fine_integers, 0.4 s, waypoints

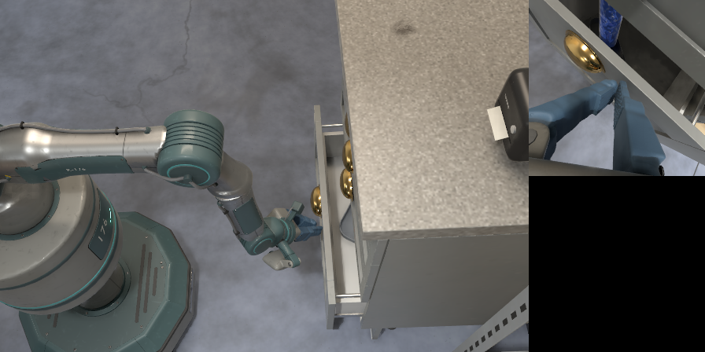R 652 56 404, 58 33 -75, 49 -87 0, 2. Camera 618 -502 1721, -6 48 -87, 100 -2 -8
65195,5650,40367,-26842,-7086,-10253,216

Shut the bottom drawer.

69793,5712,40464,-27439,-5831,-10559,608
